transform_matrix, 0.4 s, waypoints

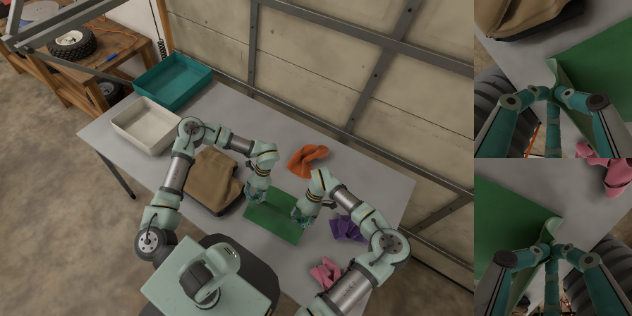R 450 -88 950, -31 -3 -95, -95 -8 31, 5, tips 0 -13 146, 7 2 148, -11 4 148. L 430 117 949, -31 -3 -95, 95 8 -31, 7, tips 0 11 147, 10 -7 147, -11 -6 146. Base. Camera 1 -114 1959, 45 33 -83, 59 -81 0
right matrix: 0.081 -0.948 -0.306 0.450 -0.997 -0.076 -0.030 -0.088 0.005 0.308 -0.951 0.950; gripper: 0.005; thumb: 0.000 -0.013 0.146; index: 0.007 0.002 0.148; middle: -0.011 0.004 0.148
left matrix: -0.089 0.947 -0.307 0.430 0.996 0.085 -0.029 0.117 -0.001 -0.309 -0.951 0.949; gripper: 0.007; thumb: 0.000 0.011 0.147; index: 0.010 -0.007 0.147; middle: -0.011 -0.006 0.146
base: 0.000 0.000 0.000

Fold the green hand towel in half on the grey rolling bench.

right matrix: 0.083 -0.918 -0.389 0.488 -0.997 -0.076 -0.033 -0.085 0.000 0.390 -0.921 0.908; gripper: 0.000; thumb: 0.000 -0.005 0.142; index: -0.007 -0.004 0.139; middle: 0.005 -0.003 0.139
left matrix: -0.089 0.918 -0.386 0.472 0.996 0.080 -0.040 0.121 -0.006 -0.388 -0.922 0.907; gripper: 0.000; thumb: 0.000 0.001 0.142; index: -0.003 0.002 0.140; middle: 0.000 0.001 0.140
